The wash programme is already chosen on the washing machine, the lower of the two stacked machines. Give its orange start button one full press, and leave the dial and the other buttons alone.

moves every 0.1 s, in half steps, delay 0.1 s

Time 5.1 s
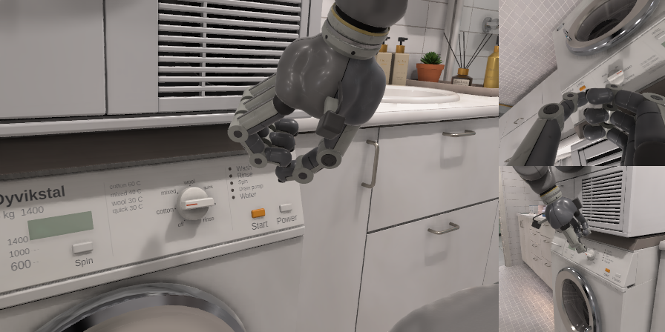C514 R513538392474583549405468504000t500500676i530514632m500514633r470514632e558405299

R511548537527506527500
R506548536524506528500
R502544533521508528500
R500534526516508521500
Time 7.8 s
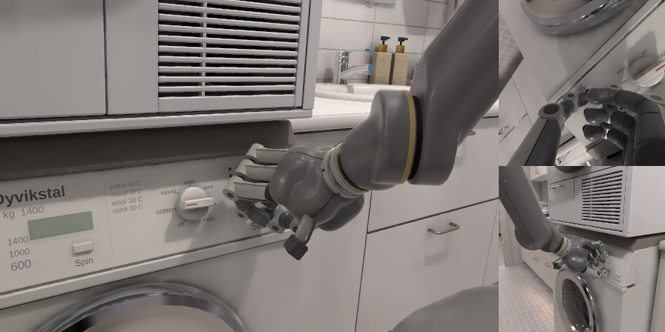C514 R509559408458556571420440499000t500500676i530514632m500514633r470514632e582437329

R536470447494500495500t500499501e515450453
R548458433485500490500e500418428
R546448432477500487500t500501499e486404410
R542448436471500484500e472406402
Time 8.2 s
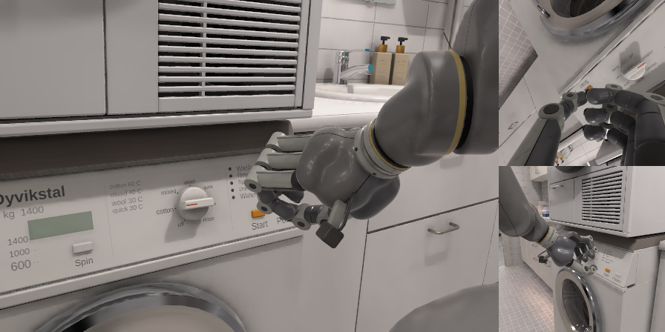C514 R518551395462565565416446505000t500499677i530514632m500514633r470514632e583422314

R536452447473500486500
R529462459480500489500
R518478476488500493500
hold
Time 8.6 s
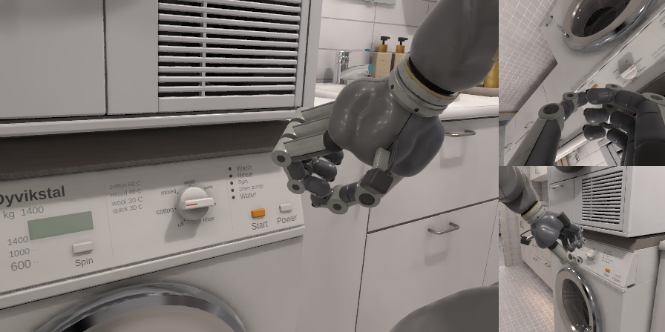C514 R525543386468577555412454512000t500500676i530514632m500514633r470514632e578409299

R500500500
hold
hold
hold
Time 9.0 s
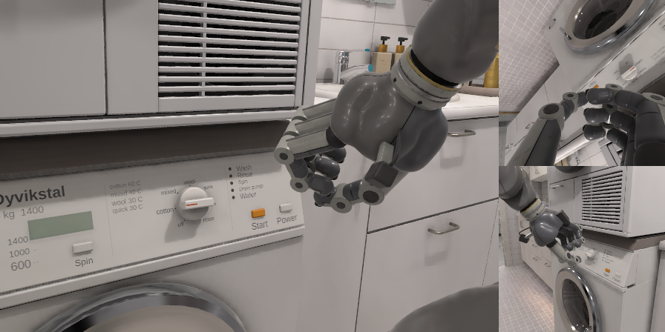C514 R525543385468577555412455512000t500500676i530514632m500514633r470514632e577409299

hold
hold
hold
hold
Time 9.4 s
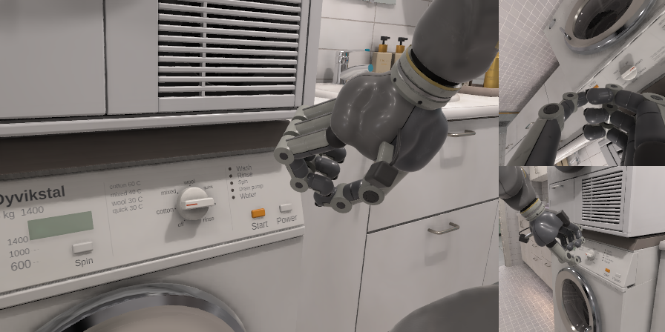C514 R525543385468577555412455512000t500500676i530514632m500514633r470514632e577409299

hold
hold
hold
hold
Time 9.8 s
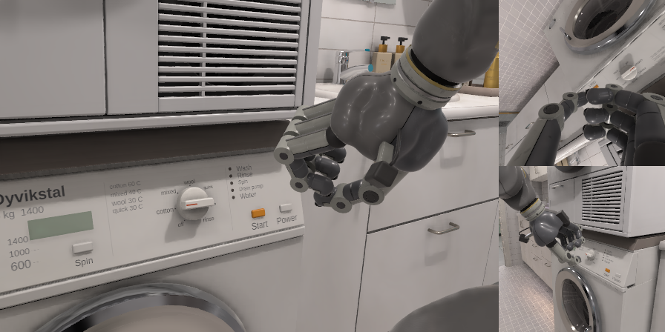C514 R525543386468577555412455512000t500500676i530514632m500514633r470514632e577409299

done
